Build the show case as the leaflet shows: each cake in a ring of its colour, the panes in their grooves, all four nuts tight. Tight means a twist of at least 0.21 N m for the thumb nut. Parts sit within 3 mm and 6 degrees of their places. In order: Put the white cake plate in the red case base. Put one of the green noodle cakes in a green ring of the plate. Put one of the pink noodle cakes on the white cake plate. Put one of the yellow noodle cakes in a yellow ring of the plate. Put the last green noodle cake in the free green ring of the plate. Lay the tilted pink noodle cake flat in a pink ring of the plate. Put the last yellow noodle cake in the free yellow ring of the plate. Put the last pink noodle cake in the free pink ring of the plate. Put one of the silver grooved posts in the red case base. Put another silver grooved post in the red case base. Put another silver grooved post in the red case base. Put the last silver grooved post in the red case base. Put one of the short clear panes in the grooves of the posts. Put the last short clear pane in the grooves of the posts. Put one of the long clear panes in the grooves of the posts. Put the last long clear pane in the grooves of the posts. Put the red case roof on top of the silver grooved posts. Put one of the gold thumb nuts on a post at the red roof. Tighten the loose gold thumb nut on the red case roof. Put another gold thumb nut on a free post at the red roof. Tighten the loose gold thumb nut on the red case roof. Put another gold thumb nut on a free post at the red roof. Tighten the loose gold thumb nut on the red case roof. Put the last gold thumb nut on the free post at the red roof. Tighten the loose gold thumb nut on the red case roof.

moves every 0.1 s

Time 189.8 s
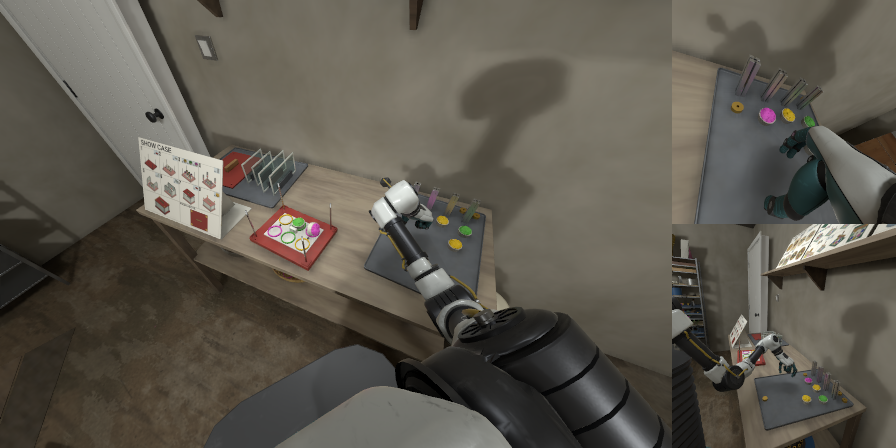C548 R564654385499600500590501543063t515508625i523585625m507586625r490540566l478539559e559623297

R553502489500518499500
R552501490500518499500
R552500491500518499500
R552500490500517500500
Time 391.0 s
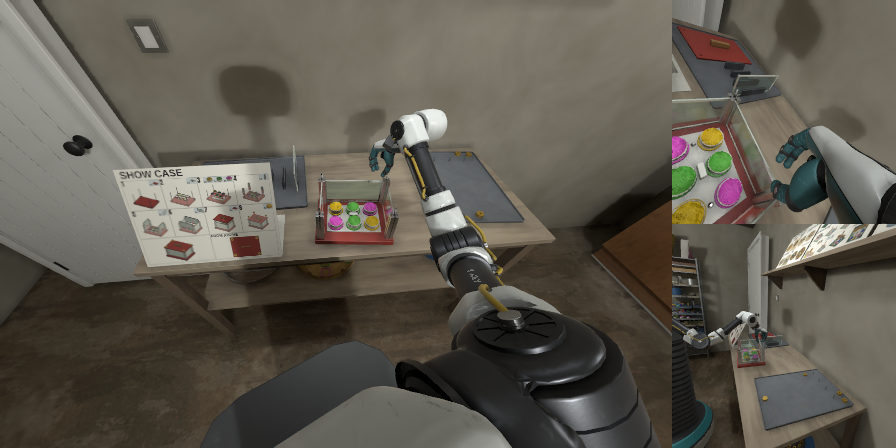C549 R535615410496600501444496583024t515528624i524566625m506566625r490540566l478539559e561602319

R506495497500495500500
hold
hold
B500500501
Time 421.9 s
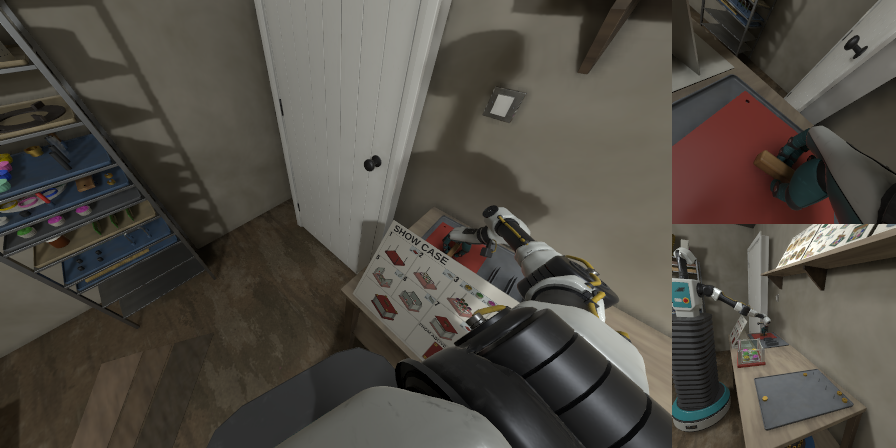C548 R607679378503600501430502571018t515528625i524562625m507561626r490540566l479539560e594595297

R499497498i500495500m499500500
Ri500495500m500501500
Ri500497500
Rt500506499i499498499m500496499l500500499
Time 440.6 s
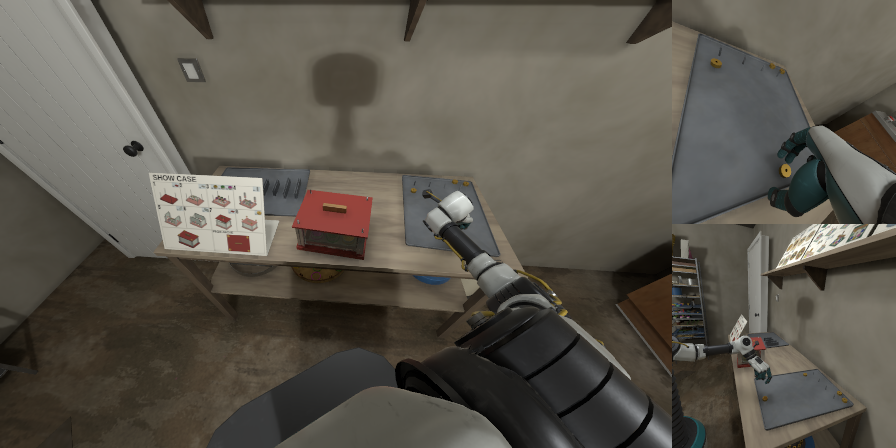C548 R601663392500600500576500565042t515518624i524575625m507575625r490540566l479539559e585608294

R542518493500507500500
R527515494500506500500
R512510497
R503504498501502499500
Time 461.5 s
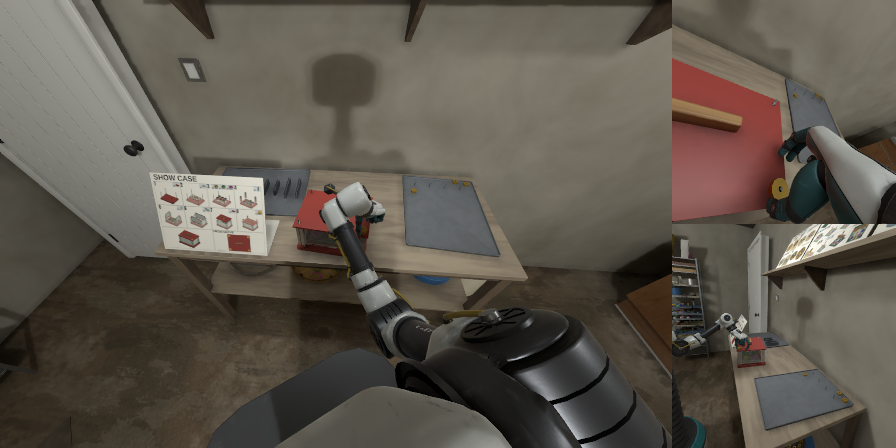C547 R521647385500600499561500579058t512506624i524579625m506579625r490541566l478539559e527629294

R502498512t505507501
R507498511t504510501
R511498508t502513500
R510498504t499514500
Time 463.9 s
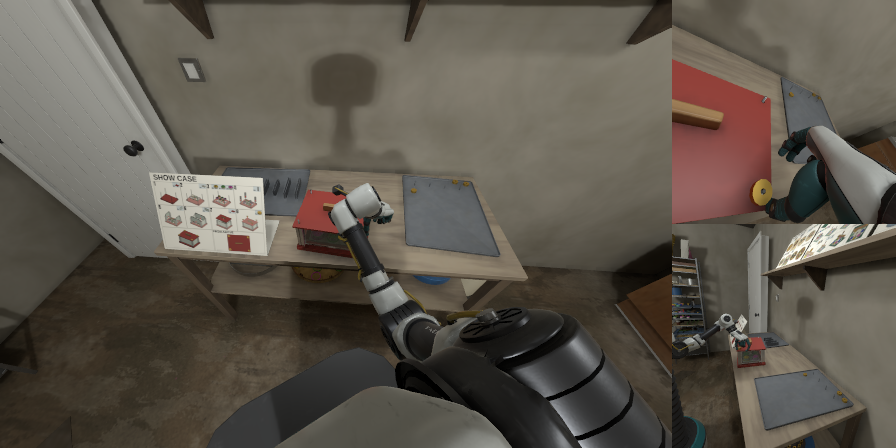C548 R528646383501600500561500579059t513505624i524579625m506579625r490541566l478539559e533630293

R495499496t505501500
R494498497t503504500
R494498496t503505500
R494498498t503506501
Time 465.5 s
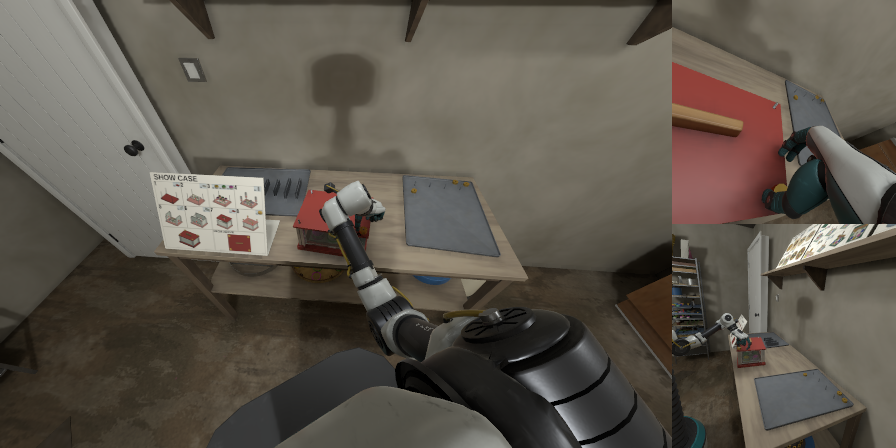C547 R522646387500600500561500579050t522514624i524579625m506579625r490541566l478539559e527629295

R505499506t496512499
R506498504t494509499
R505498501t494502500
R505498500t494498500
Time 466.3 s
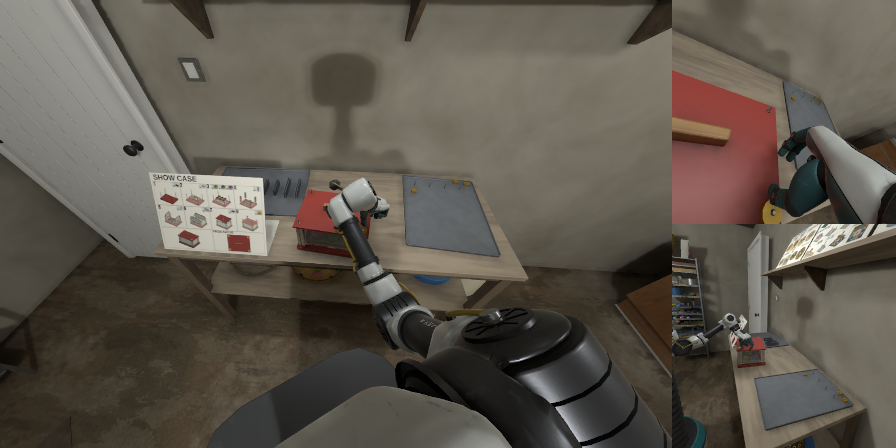C548 R526646389500600501561499579043t517521623i524579625m506579625r490541566l478539559e530628297

R506500495t494490501
R505500494t493490501
R504500492t492489500
R503500491t493488500
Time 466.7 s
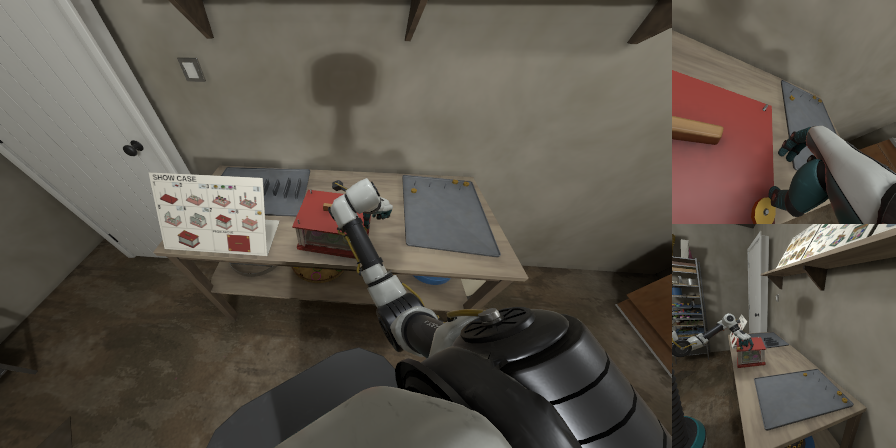C548 R528646388500600501561499579044t514520624i524579625m506579625r490541566l478539559e533628296

R502500491t495487500
R500501491t496486500
R498500492t500488500
R497499493t503493500
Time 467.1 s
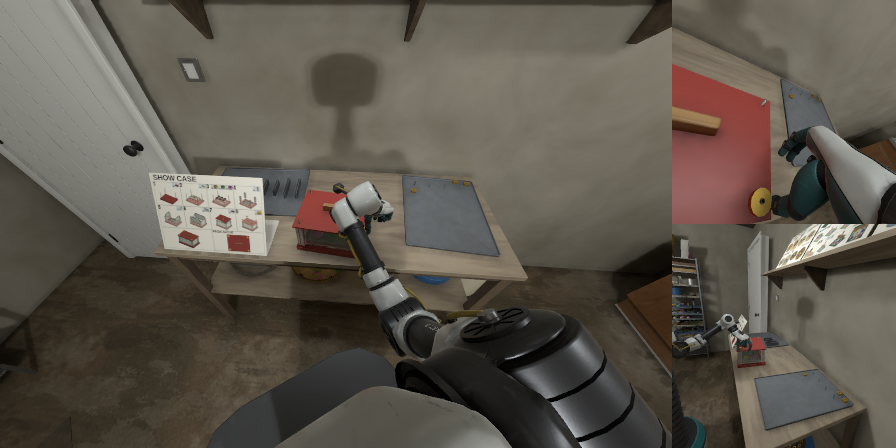C548 R528646385501600500561499579054t508510624i524579625m506579625r490541566l478539559e533629294

R497499493t505494500
R498499493t506498500
R497499494t506501500
R494498496t506503500
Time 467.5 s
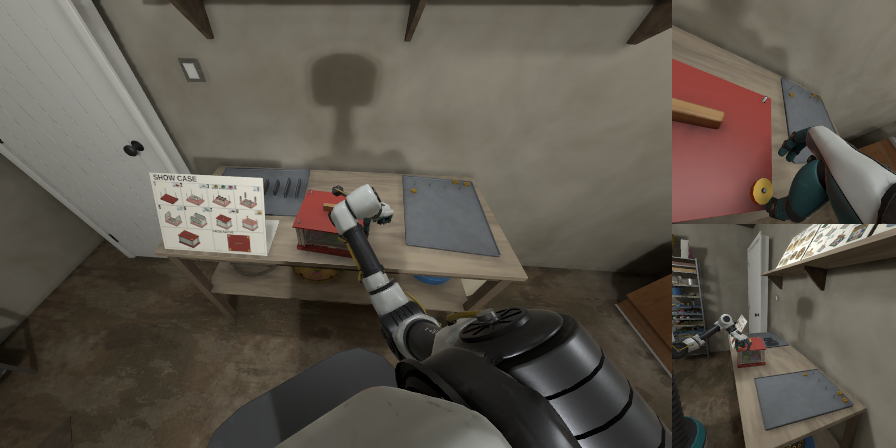C547 R527647383501600500561499579056t512508624i524579625m506579625r490541566l478539559e533630292

R493498497t505504500
R493498497t505504501
R493498498t505505501
R492498500t506505501
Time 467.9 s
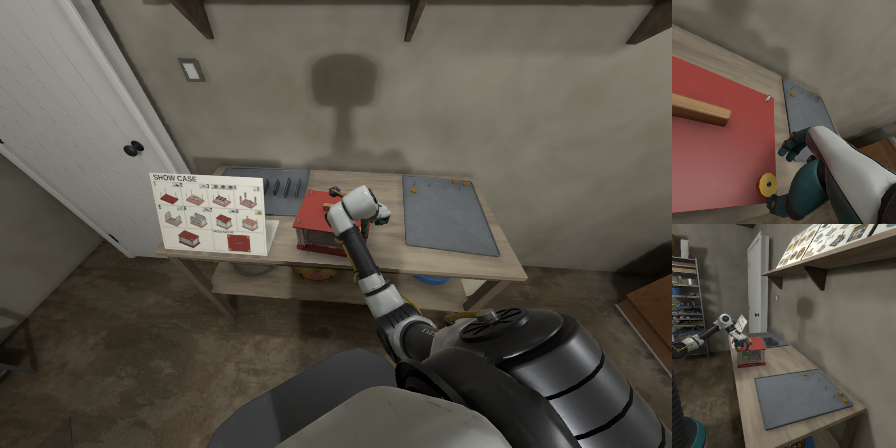C547 R525647382501600500561499580052t512511624i524579625m506579625r490541566l478539559e531631292

R492498502
R491498502t508504500
R491498503
R492498505t511504500
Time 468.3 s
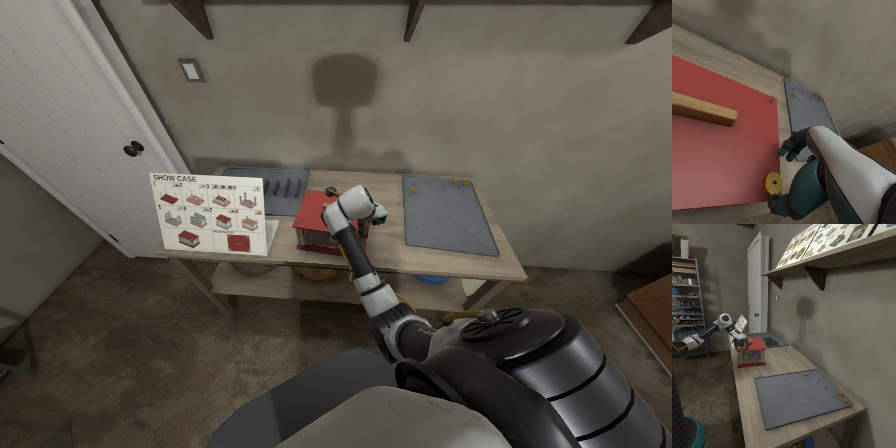C547 R522647383501600500560499580053t513511624i524579625m506579625r490541566l478539559e528631292

R494498507t511505500
R496498507t508507500
R498498507t504509500
R500498506
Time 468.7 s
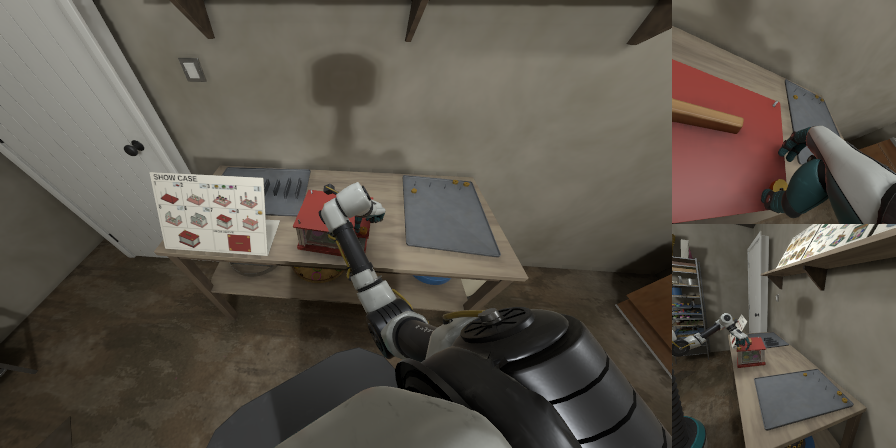C548 R522647385501600500561500579050t522513625i524579625m506579625r490541566l478539559e527629293

R501498505t498507499
R502498504t496505499
R502498504t495504499
R503498504t493503500
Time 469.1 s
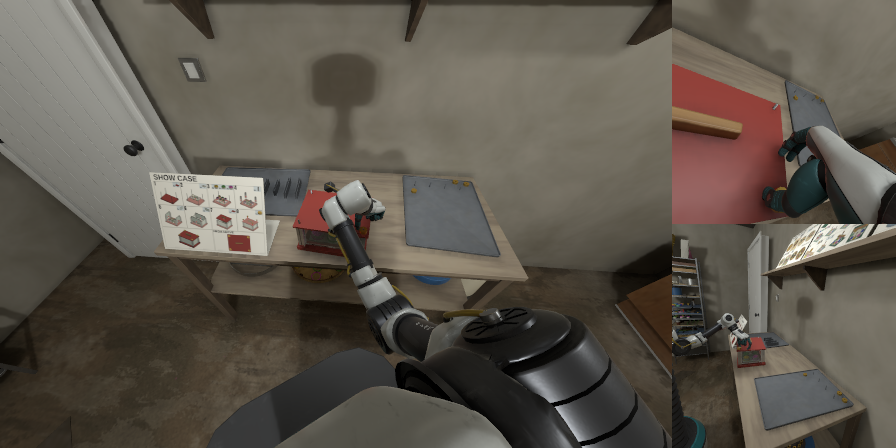C548 R522647387500600500561500579048t522515624i524579625m506579625r490541566l478539559e527629295

R505498503t492504500
R507498502t491503500
R507499501t491501499
R508499501t490503499
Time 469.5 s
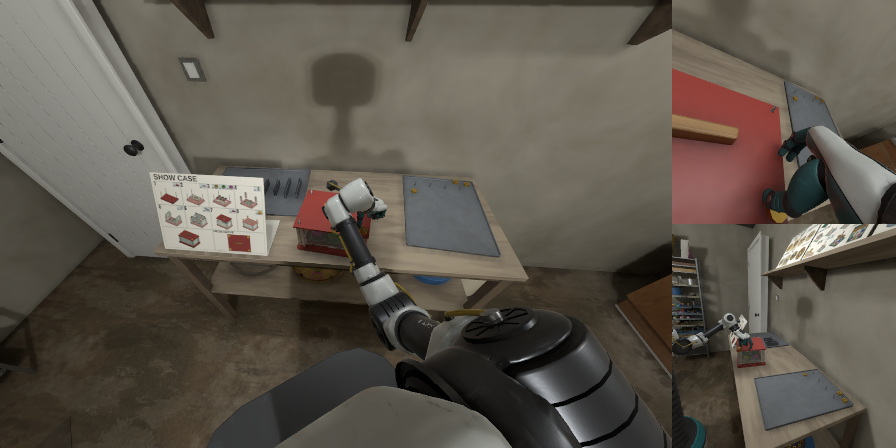C548 R524646389500600500561500579051t521513625i524579625m506579625r490541566l478539559e529628296

R500498498500500500500t489504499
Rt487506499
Rt487505499
Rt488503499
Rt487503499
hold
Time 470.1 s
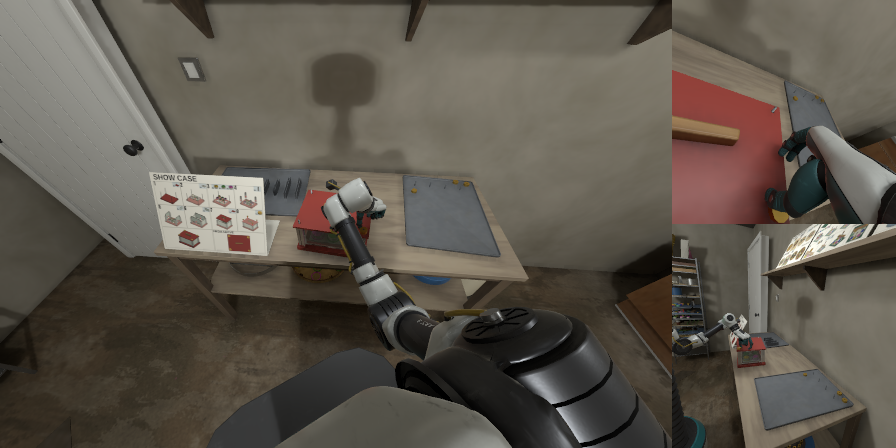C548 R523646389499600501562500579048t518516624i524579625m506579625r490541566l478539559e528628296

Rt486502498
R502495498
R501491499t486502498
R500488496500494499500t486501498
R500488491500489499500t491501499i500498500m500498500
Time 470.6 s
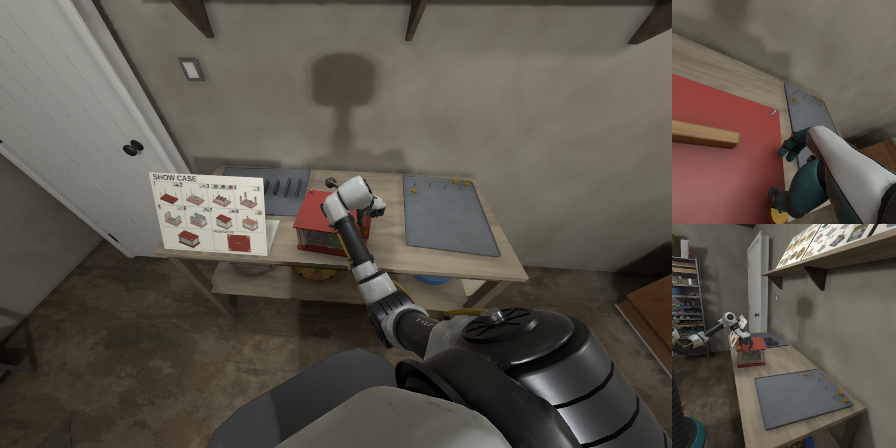C548 R522644389500600501560499580045t514519624i524579625m506579625r490541566l478539559e528628297

R500490487499485499500t499502500
R498493487499483500500t508507501i500495500m500496500r500500498l501500498
R496496488500483500500t507500501i500498500m500499500r500500501l501500500
R496498489500483500500t504505500i500497500m500497500r500499500
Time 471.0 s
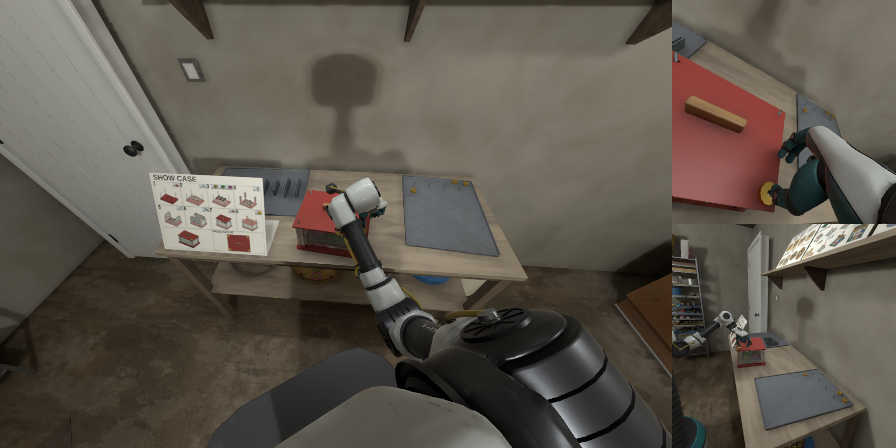C547 R522642385501600500541499591037t514523624i524575625m506576625r490541565l479539558e532630294

R497498488500483500500t501497500r500500501l500500501
R497498488500484500500t501504500i500498500
R497498488500485500500t500497501
R498498489500487500500
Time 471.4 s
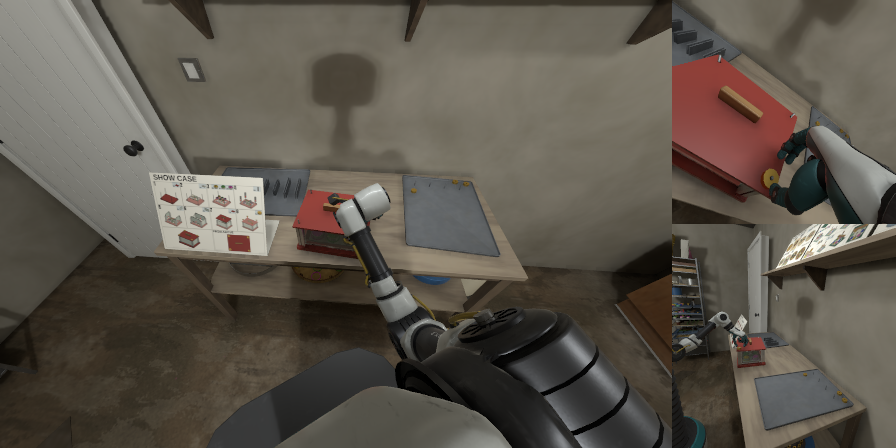C548 R521642380501600500519499598035t515523624i524573625m506574625r490540566l479539559e539632289

R498498493500491500500
hold
R499498499
hold
hold
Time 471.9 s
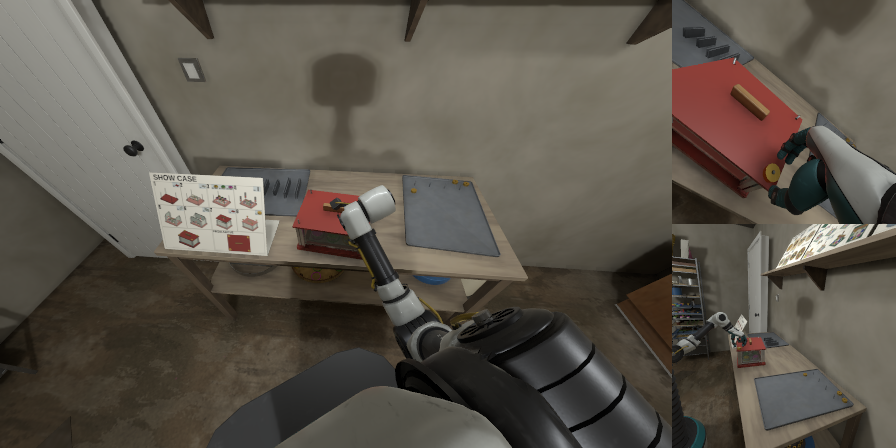C548 R520641378501600500511500599038t515520625i524573625m506574625r490540566l479539559e541632288

R498504500500500501500t500501500m500499501
R497509501m500501501
R497512501t501507499i500498500m500498500
R498511500t500501500i501500500m500499500
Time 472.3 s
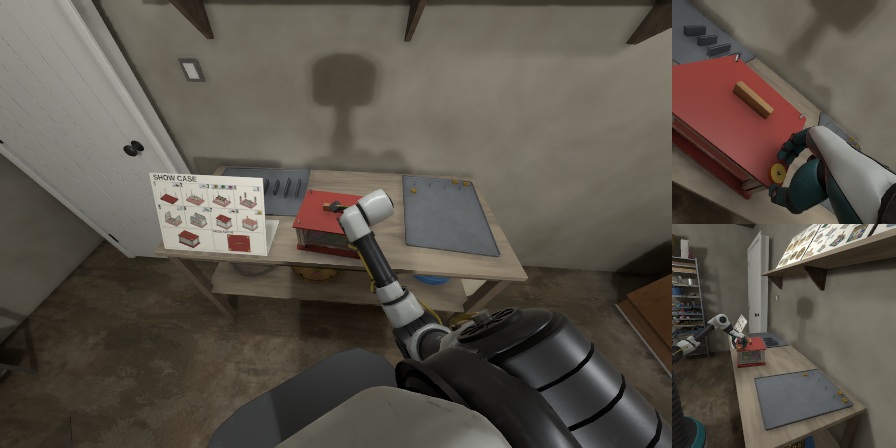C548 R519646379500600500511500599034t515524624i524572625m506573625r490540566l479539559e541632287

R499507499i500499500m500498500
hold
hold
Rt500505500i500495500m500495500
Rm500495500
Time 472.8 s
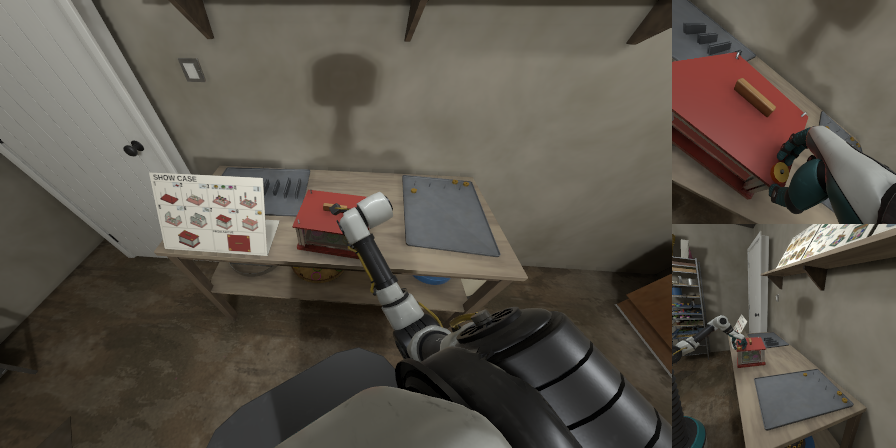C547 R520647379500600500511500599033t515523625i524571625m506571626r490540566l479539559e541633286

Rt500506500i500495500m500494500
Rt500502500i500495500m500494500
Rt500500499i500495500m500495500
Ri500495500m500494500
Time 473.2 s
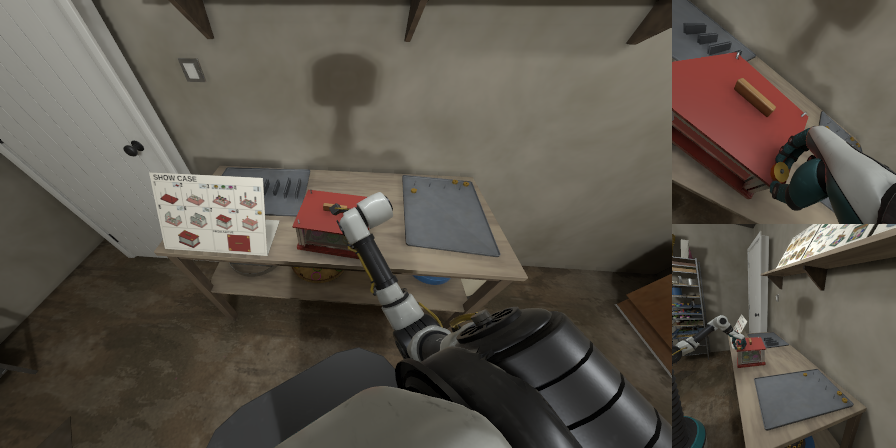C547 R520647379500600500511500599024t515526625i524565626m506564626r490540566l479539559e541633286

Rt501509498i499497499m500497498
Rt502523494i499492497m500492496r500500498l500500498
Rt503534488i498487495m500487493r500500497
Rt503533486i498486494m499486493l501500497
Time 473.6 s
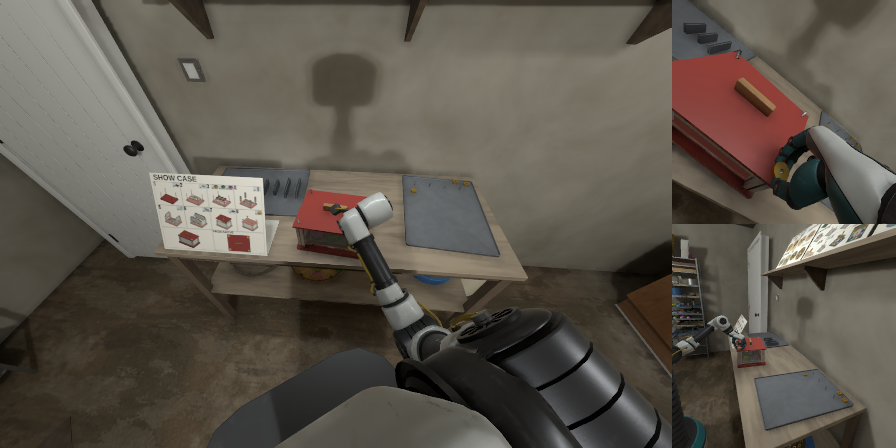C547 R520647379500600500511500599014t516532624i524562625m506560624r490540564l479539558e541633286

R499498501500501500500t503530487i498485495m499487494r500500497
R499498501500508500500r500500497l501501498
R500498501500515500500l500500498
R499498500500518500500r500500497l500500498
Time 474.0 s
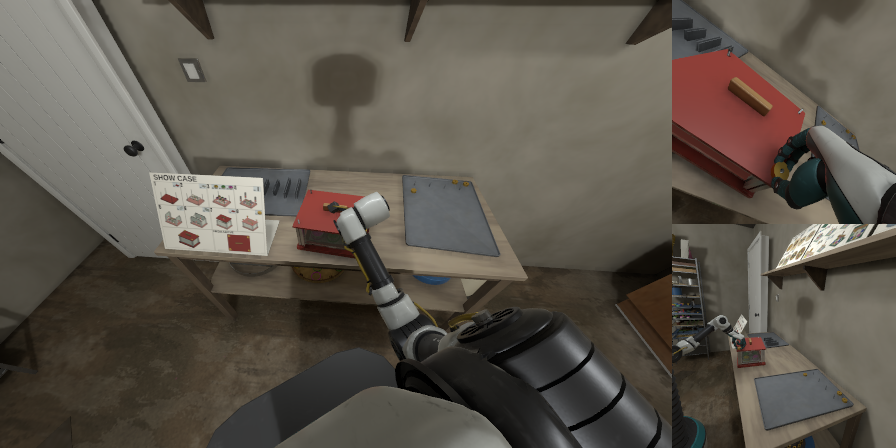C547 R520647379499600500521500598013t516532624i525561625m505560624r490540561l479540555e538633286

R499498500500519500500
R500498500500520500500t504531486r500501497l500501498
R500499500500519499500
R500499500500519499500
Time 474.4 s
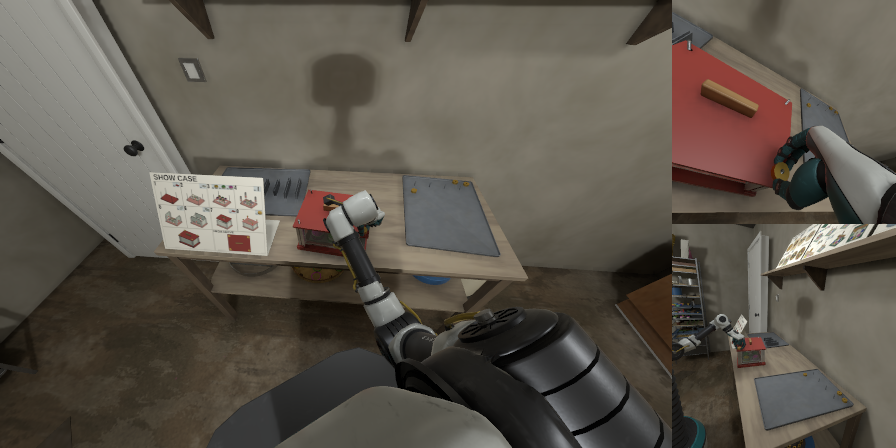C547 R520647379499600500546500589015t513531624i525561625m505561624r490541558l479540553e530632288

R500498500500520500500t507532486r499501498l500501498
R501498500500520500500
R501498499500520500500t509533486m500484493r500501499
R501498499500520499500
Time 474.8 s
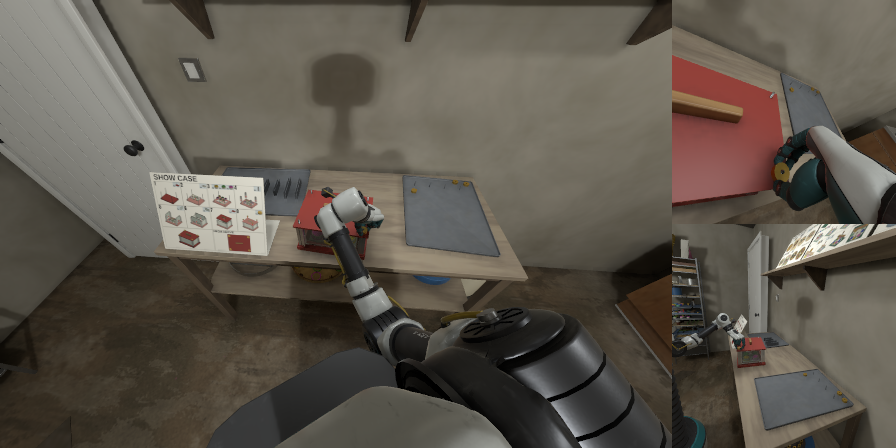C547 R520647379499600500566500575017t512530624i526561625m505562625r490542556l478541551e524631290

R501498499500518499500t510534485i495486494r500501500
R501498499500512500500
hold
R501498499t511534485l500501500
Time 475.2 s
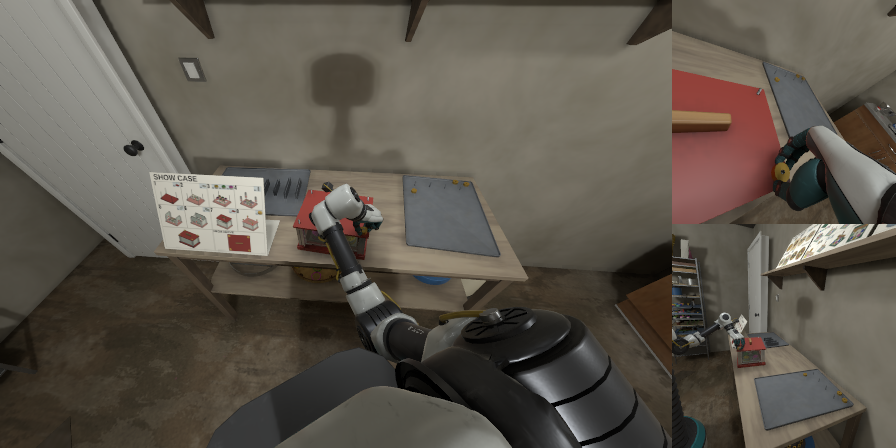C548 R520647379499600500580500560018t512529624i524562625m505563625r490543556l478541551e521629292

hold
hold
R501499499500508499500
R501499499500516499500
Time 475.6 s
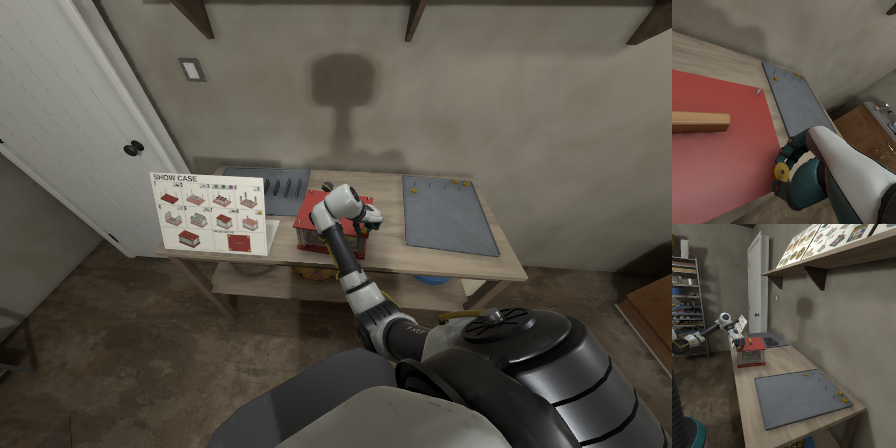C547 R520647379499600500580500560018t513529624i523562625m505562625r490543556l478542551e520629293

R501499499500520499500
R500499499500520499500
R501499499500520500500t512535485
R501499499500519500500
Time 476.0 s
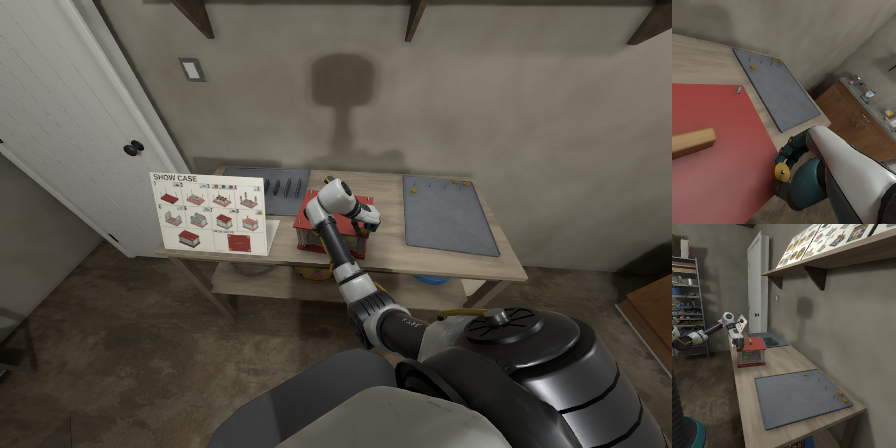C548 R520647379500600500594499533018t512529624i523562625m505562625r490543556l478542551e517626298

R501498499500513500500
hold
hold
Rt511527490i498488496m500488495
Rt504510498i499496499m500496499
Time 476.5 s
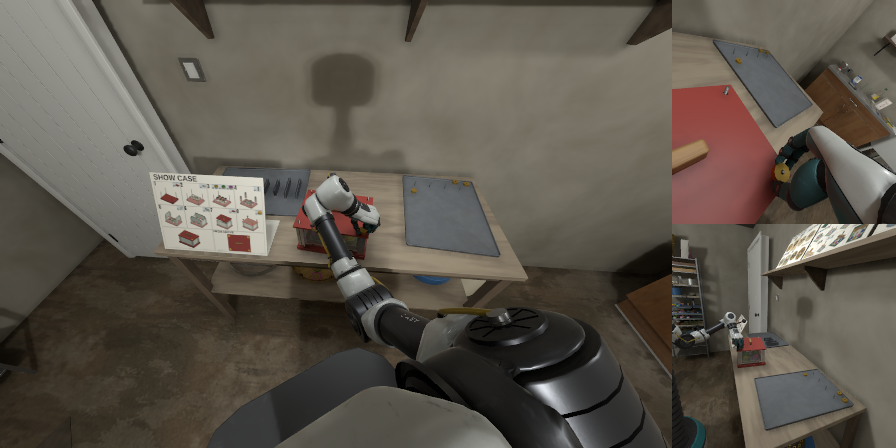C548 R520647379500600500597500523018t512529624i524562625m505562625r490543556l478542551e516624300

Rt500499500i500501500m500501500
Rt500497500i500503500m500503500
Rt501496500i500505500m500505500
Rt503492499i500511500m500510500r500499502l501498502
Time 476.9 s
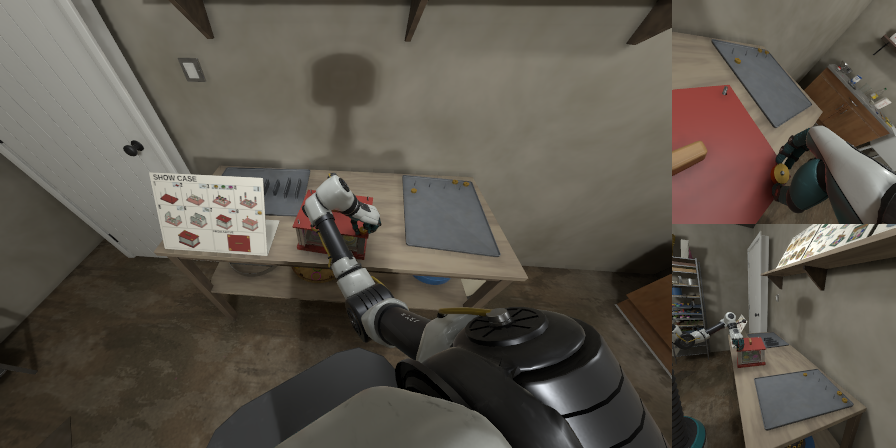C548 R520647379501600500597499523025t511525624i524565625m505565625r490543556l478542551e515624300

Rt504493499i500508500m501507500r500498506l500499503
Rt503497500i500504500r500498507l501498506
R499496498r500498506l500498506
R499486498t501502500r500500502l501498503
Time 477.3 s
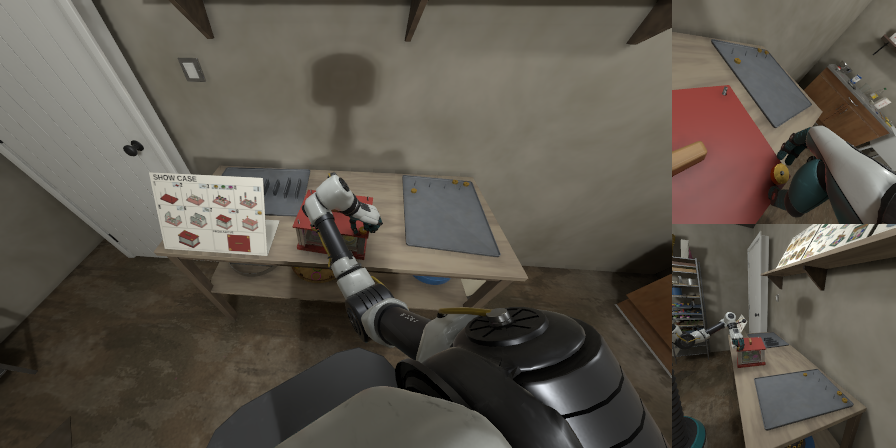C548 R520646379501600500597499523038t515520624i524572625m506572625r490540564l479539557e515624300

R501476501t500499500i500503500m500503500r500500502l500499502
R513475511r500500502l500500502
R527484520499499501500
R541496522499500501500
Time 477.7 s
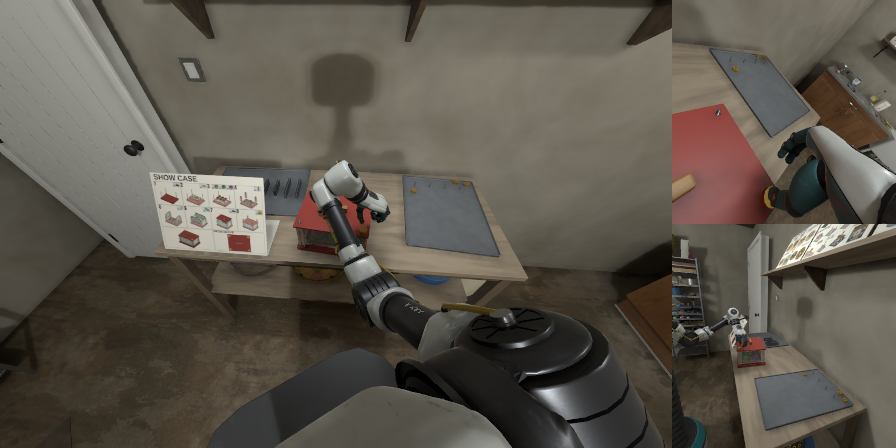C547 R528639385500600499597500523041t515519624i524575625m506575625r490540566l479539559e519621306

R550504518500502500500
R554509511501503500500
R554509507501503500500
R554508504
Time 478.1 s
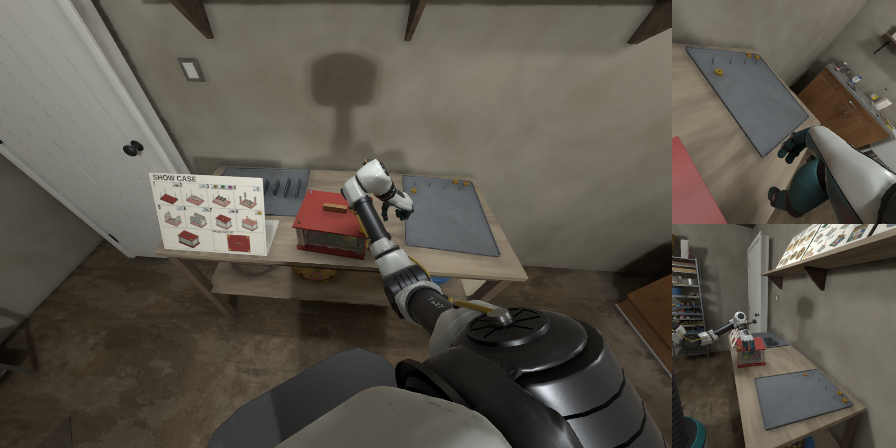C548 R549643390499600500598501519041t515519624i524575625m506575625r490540566l479539560e536620309

R553506504500502499500
R555506504500501499500
R554505504
R552505504
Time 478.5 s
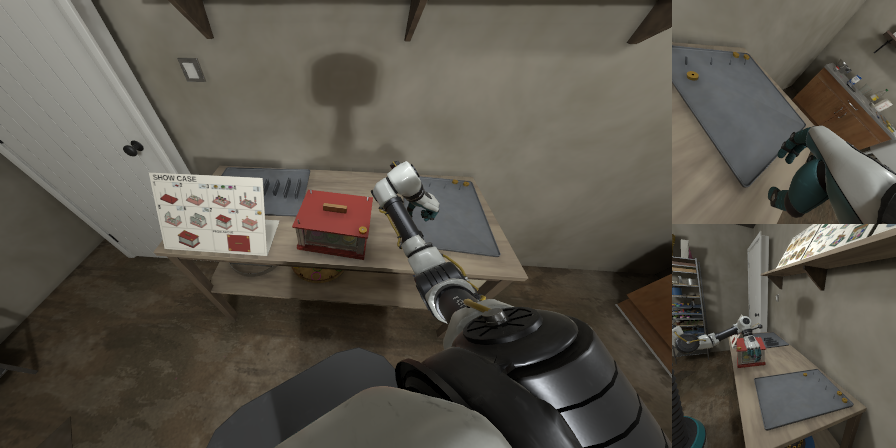C548 R572646392500600499598500519041t515519624i524575625m506575625r490540566l479539560e554617309

R550505504
R540504502
R528502500
R514500500
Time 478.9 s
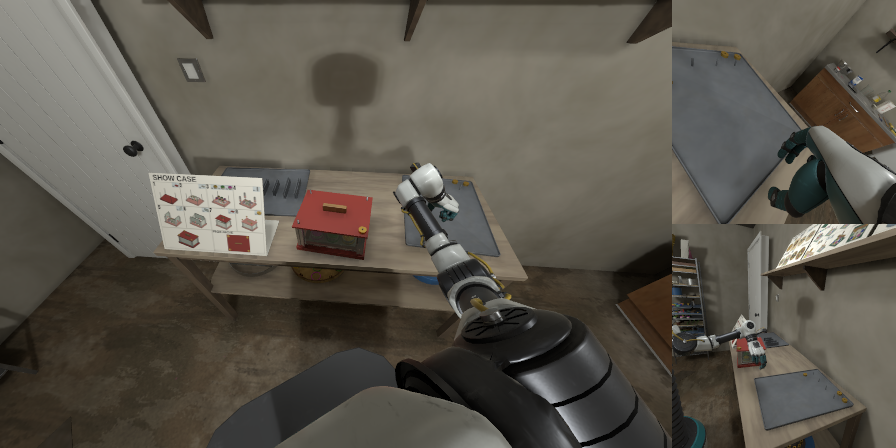C548 R586649393500600499598500519041t515519624i524575625m506575625r490540566l479539560e565613308

R504499499
hold
hold
hold
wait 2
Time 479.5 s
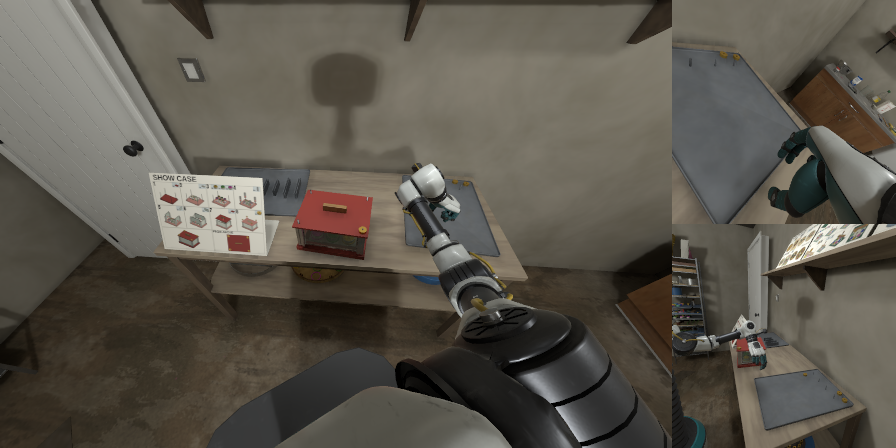C548 R588649393500600500598500519041t515519624i524575625m506575625r490540566l479539560e566612308

B500497503
B500492507
B499485512
B498479517
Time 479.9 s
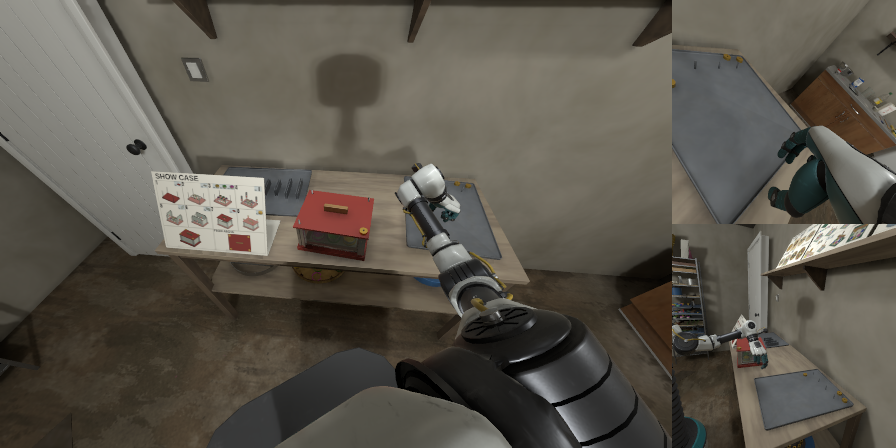C547 R588649394500600500598500519041t515519624i524575625m506575625r490540566l479539560e567612309

B498473522
B499469525
B499464529
B498460532
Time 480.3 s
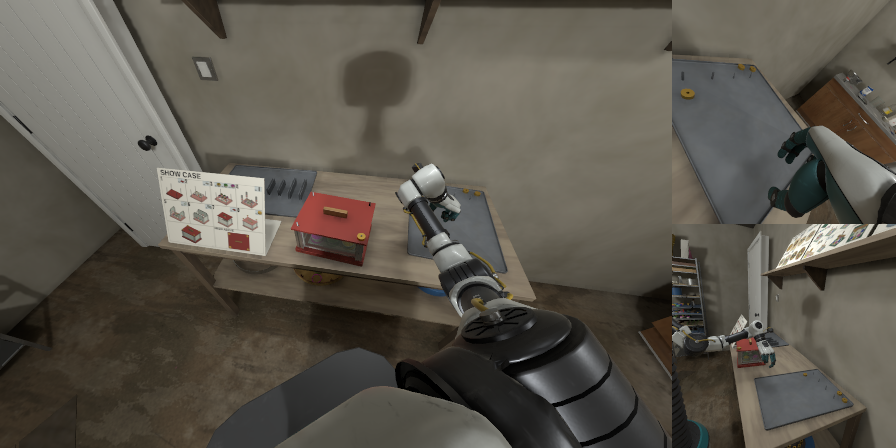C547 R588649394500600500598500518041t515519624i524575625m506575625r490540566l479539560e566612308

B498457535
B498455537
B498453538
B498453538
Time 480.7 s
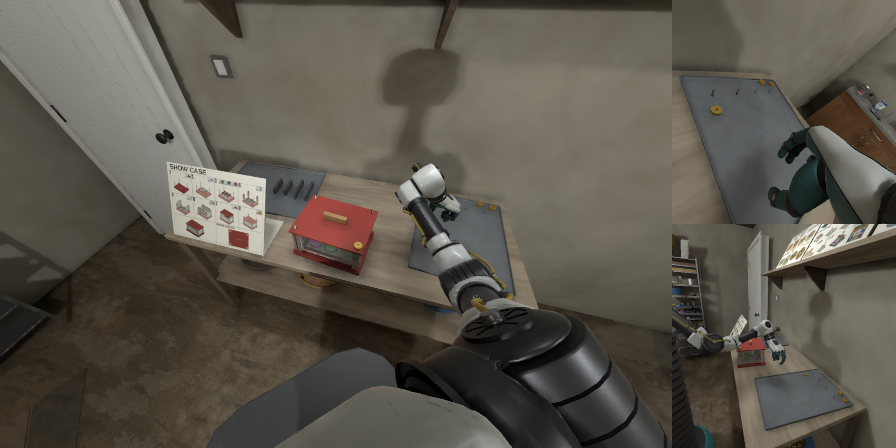C548 R588649393500600500598500518041t515519624i524575625m506575625r490540566l479539560e566612308

B498453539
B498454538
B498455537
B498458534
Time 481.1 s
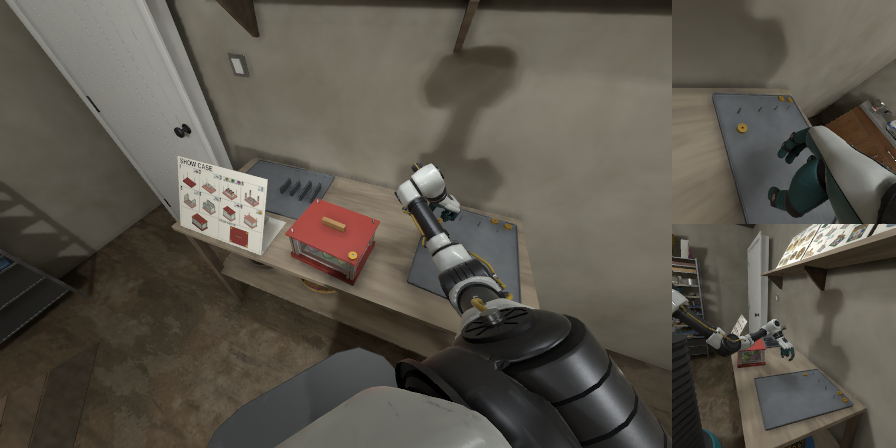C548 R587649393500600500598500519041t515519624i524575625m506575625r490540566l479539560e565612308

B498462531
B499466528
B499470524
B499475520
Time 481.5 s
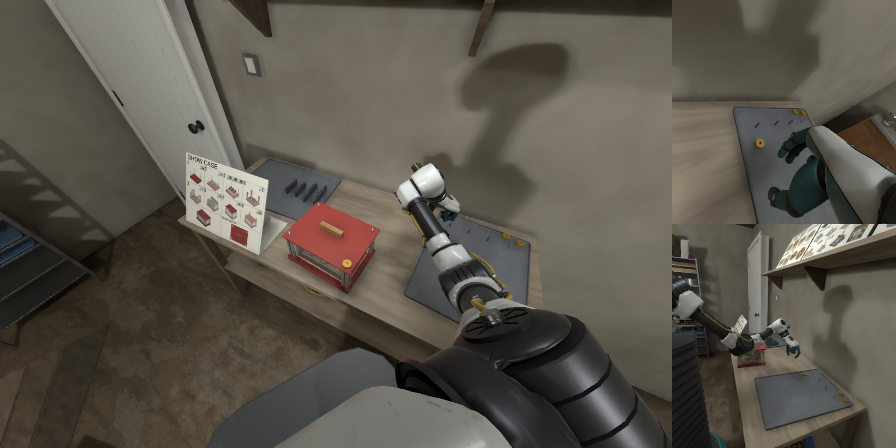C548 R587649393500600500598500519041t515519624i524575625m506575625r490540566l479539560e565612308

B499481515
B499488510
B499494505
hold
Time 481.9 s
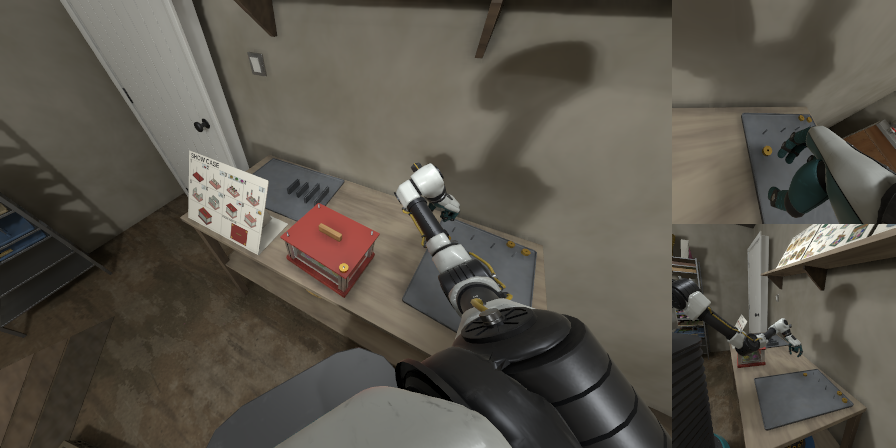C548 R587649393500600499598500519041t515519624i524575625m506575625r490540566l479539560e564612307

hold
hold
hold
hold
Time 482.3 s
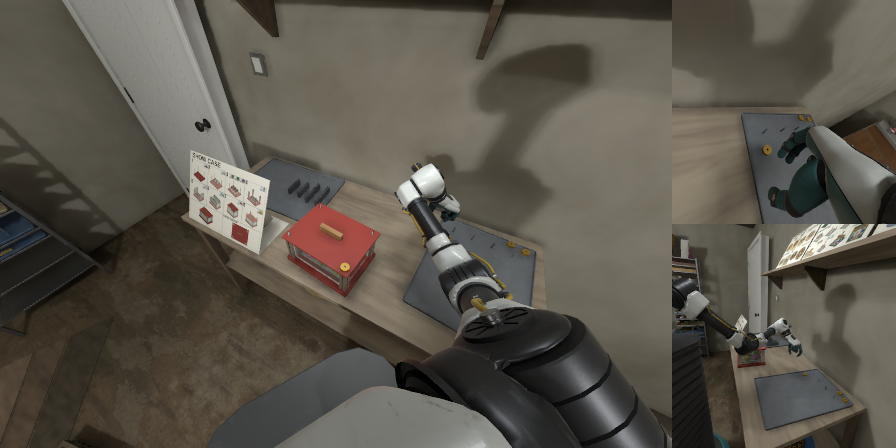C548 R588649393500600500598500519041t515519624i524575625m506575625r490540566l479539560e566612308

R500501499
R499506498e500508500
R498515498e500516501
R498523498e500523501
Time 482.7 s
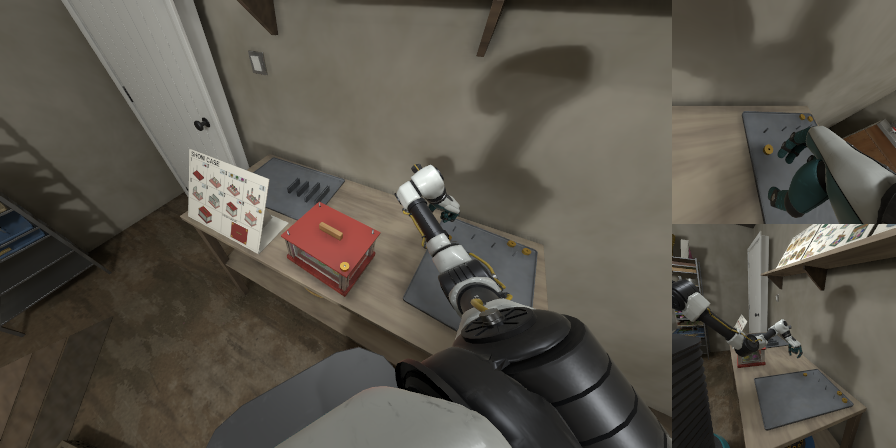C548 R587650393500600500598500519041t515519624i524575625m506575625r490540566l479539560e565613308

R499525499e500524501
R500523499e500523501
R500520499e501522501
R500518499e502521502
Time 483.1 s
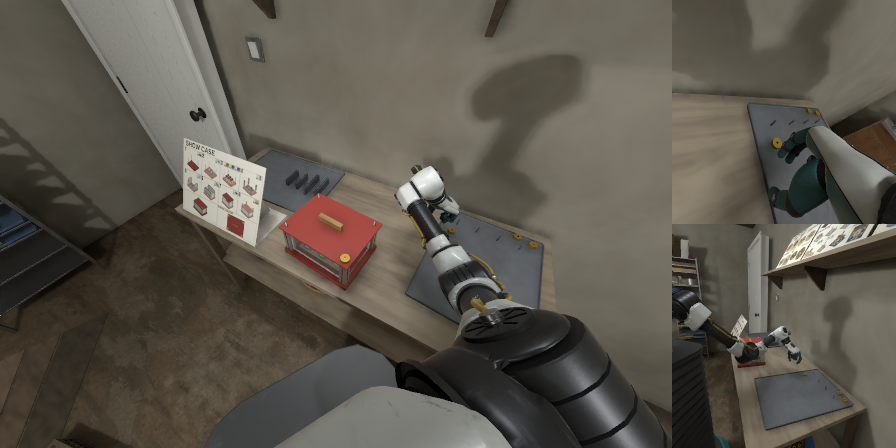C548 R588651392500600499598500518041t515519624i524575625m506575625r490540566l479539560e566613306

R499518499e502521502
R499518499e502521501
R500515499e503520502
R500510499e505517502
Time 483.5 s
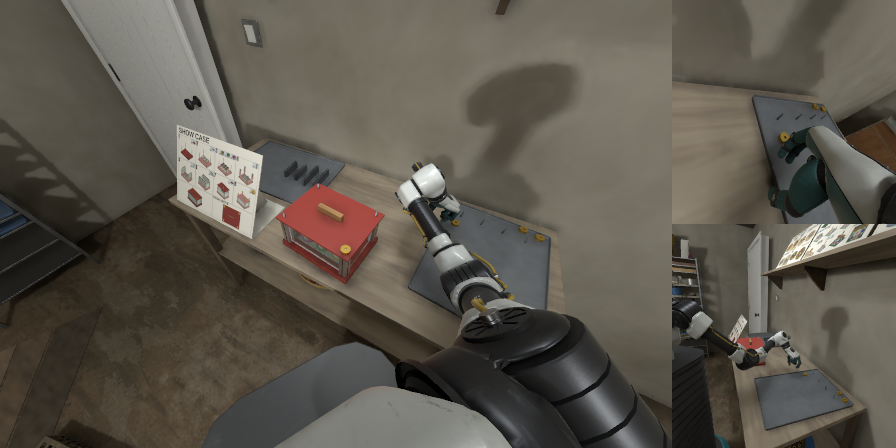C549 R589650391500600499598500518041t515519624i524575625m506575625r490540566l479539560e568613305

hold
hold
R499496499
hold
